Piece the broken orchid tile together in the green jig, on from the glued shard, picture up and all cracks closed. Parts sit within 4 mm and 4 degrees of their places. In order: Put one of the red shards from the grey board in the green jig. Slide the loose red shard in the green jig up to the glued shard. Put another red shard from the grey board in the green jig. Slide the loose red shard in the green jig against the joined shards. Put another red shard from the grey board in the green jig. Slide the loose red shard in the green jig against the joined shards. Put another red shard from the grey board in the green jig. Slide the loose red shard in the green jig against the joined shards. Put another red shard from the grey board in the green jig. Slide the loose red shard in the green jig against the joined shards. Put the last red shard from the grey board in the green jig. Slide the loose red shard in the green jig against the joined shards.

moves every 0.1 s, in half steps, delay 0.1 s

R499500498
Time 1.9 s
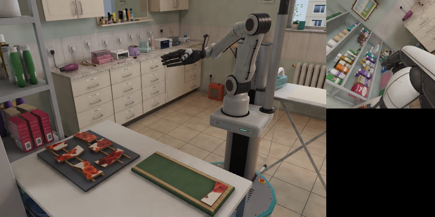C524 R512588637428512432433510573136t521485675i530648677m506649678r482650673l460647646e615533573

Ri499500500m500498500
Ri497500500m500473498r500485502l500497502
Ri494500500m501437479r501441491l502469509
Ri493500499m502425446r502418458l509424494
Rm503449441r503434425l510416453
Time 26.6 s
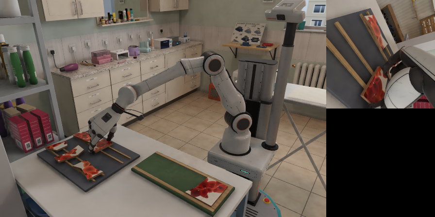C524 R419663509464590525441499419062t520510678i521623679m509562594r486558584l470558576e554572539

R501498502
R501492502i502478499m500502498r499502498l500501499
R509480495
R524468485
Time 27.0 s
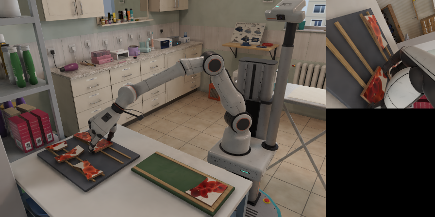C524 R419663510464590525442499419062t521509678i521623679m509563590r486559580l469559573e554572539

R540464478501504502500
R554472470500516500500
R561480466500524500500
R560484465502526499500
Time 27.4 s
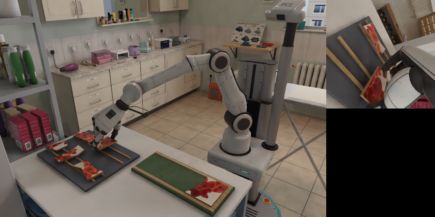C524 R427657505465590526437499422063t521509678i521623679m509564590r486560580l469559573e563568538

R557486466502524499500
R555488467502524499500
R557490466502526499500
R563490461502532499500
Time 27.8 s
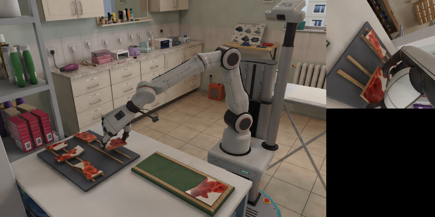C524 R440654498471590532424499435063t521509678i521623679m509564590r486560580l469559573e573565537

R571490454502536499500
R577490449502538499500
R589492442502544499500
R593494440502548499500
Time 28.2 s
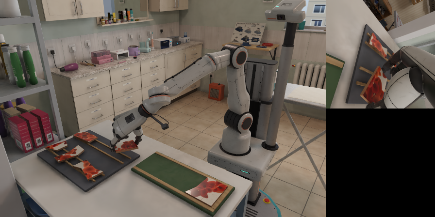C524 R455653489480590538410498457063t521509678i521623679m509564590r486560580l469559573e579564535

R592496443502548499500t500523499m500500499r500502499
R594500446503548496500
R596500447503550496500
R596500447503550496500
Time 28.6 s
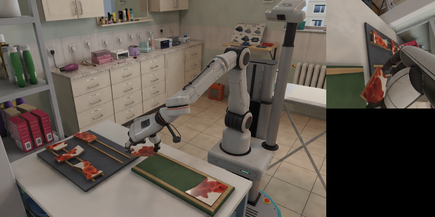C524 R476652477494590542400497492063t521509678i521623679m509564589r486561579l469559572e581564529

R598502446502552495500
R595504445502552495500
R591506445502552495500
R585510451503552494500
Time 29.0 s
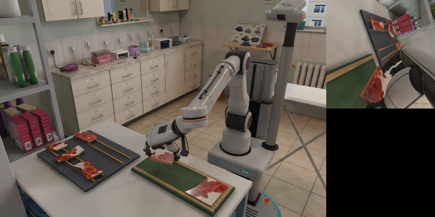C524 R498652465510591541405497531063t521509678i521623679m509564589r486561579l469559572e578568518

R581518460503550494500
R566526471502542495500
R548532478502530495500
R526526486501518493500
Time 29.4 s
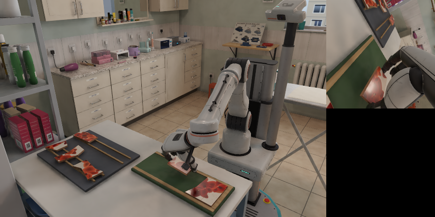C524 R515655456524591535421497562063t521509678i521623679m509564589r486561579l469559572e575573507

R511512494500508496500
hold
hold
R501500502
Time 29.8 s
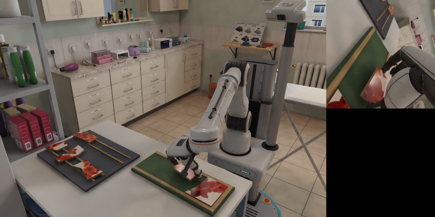C524 R518659454528590533427498568063t521509678i521623679m509564589r486561579l469559572e574575503

R502504504499500498500
R500510509499502498500
R501514511
R499514507
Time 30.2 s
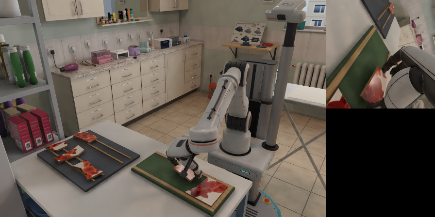C524 R519660454529590533427499569063t521509678i521623679m509564589r486561579l469559572e574575504

R500508504
R499504503
R501502502t500511500i501489500
Rt501500500i500499500
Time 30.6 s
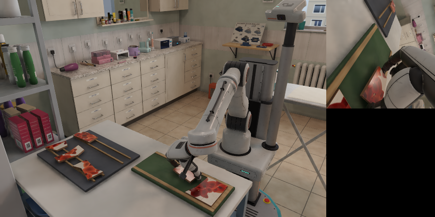C524 R519663455530590533427499569063t521509678i521623679m509564589r486561579l469559572e574575504

Rt500499500i500501500
Rt500499500i500501500
hold
hold
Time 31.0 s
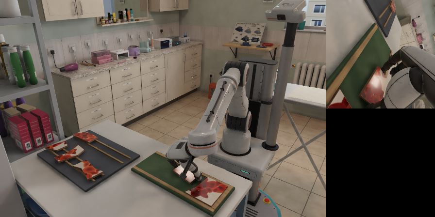C524 R519663455529590533427499569066t521507677i521625679m509564589r486561579l469559572e574575504

R499498503496500497500
R497494504492500493500
R498492505490500490500m500500501r500500501l500500501
R501492502490500490500
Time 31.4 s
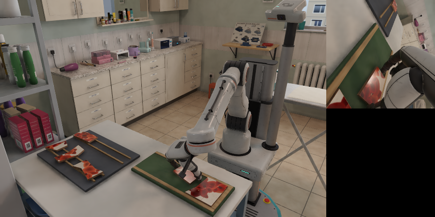C524 R519662455532590530427502569066t521507677i521625679m509564589r486561579l469559572e573575505

R509494495492500493500
R521496488
R527498483
R529500482
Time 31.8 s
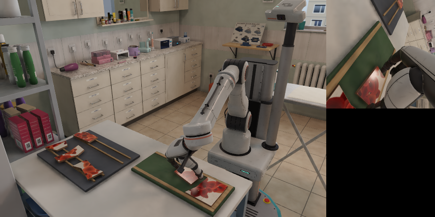C524 R521661454536590526428510568066t521507677i521626679m509564590r486561580l468560573e574574506

R524502485
R519500489
R515500494
R508498498499502498500i501494501
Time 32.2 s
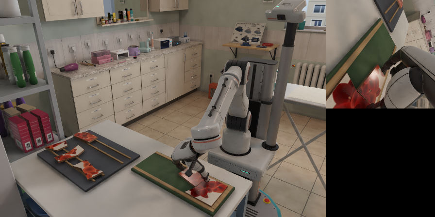C524 R526661450535590526427509568068t521507677i521630678m509564590r486561580l468560573e575574505

Ri501491502
Ri500489502
R505500502i500487501
R502498504i500486501
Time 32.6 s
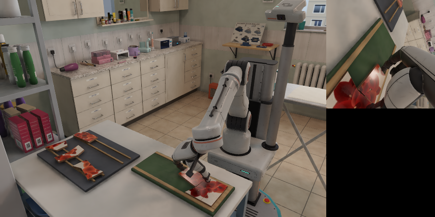C524 R526661450536590526428509568069t521507677i522632679m509564590r486561580l468560573e575574504

R495492507i500486501
R485480510
R477466513496500500500i501492500
R459460520494500506500t500499499i500506499m500498516r500496513l502496511
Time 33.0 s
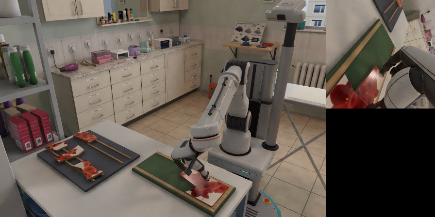C524 R525659451536590526428509569063t521507677i521619680m509564590r486561580l468560573e575574505

R436458533491502512500t501507500i500501499m500498513r500496511l502496509
R414462543486502517500t501500500i500506499m500500511r500498510l501498508
R404470546485502518500t500503500i500498500m500500502r500500502l500500502
R399474544485502518500t500499499i500502499m500500502r500500502l500500502
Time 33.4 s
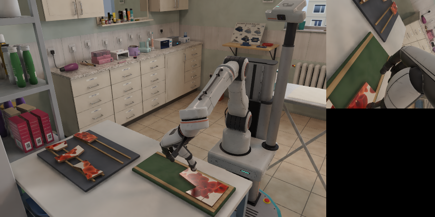C524 R511651456530594519428509568059t521511677i521621679m509562603r486557592l470555583e574571512

R399476540486502519500
R395478542486502519500t500499500i500501500
R394484544486502519500t500501500
R391486546486500519500t500504500i500496500
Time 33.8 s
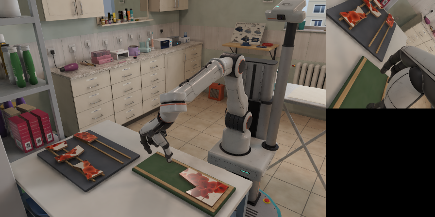C524 R487647464518598507428508569061t521510676i521623678m509562605r486557594l470555585e571570518

R391486546486500519500t500510500i500490500m500500498r500500498l501500498
R393486547486502519500t500503500i500498500m500500501r499500500l501500500
R397488545486502521500m500500501r500500501
R401492543486502521500t500499500i500502500r500500501l500500501
